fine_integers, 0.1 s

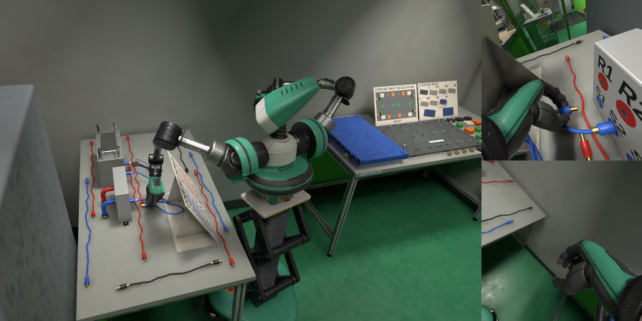R 415 -201 1204, 0 0 -100, 100 0 0, 28, tips 15 25 124, 21 68 125, 4 68 126, -12 69 122, -28 71 109. L 313 508 912, 2 34 -94, 99 -11 -2, 13, tips 14 -32 124, 24 -59 125, 6 -63 126, -10 -43 56, -22 -42 51. Base. Camera -980 947 2093, 66 -50 -56, -56 -83 8
41470,-20077,120395,-22203,-22216,34,2786,1519,2540,12445,2099,6841,12536,406,6811,12561,-1244,6894,12174,-2794,7138,10920,31276,50754,91172,-21428,-19096,-3544,1349,1449,-3214,12425,2400,-5867,12522,650,-6259,12573,-1004,-4284,5583,-2190,-4195,5110,0,0,0

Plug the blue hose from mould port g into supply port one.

41446,-20111,120401,-22200,-22213,25,2773,1464,2502,12491,2095,6790,12541,408,6827,12567,-1247,6889,12177,-2786,7124,10919,31572,51526,91241,-21157,-19357,-3491,0,1653,-4618,12035,2205,-5260,12318,634,-5455,12272,-1016,-4303,5542,-2152,-4200,5128,-16,1,0
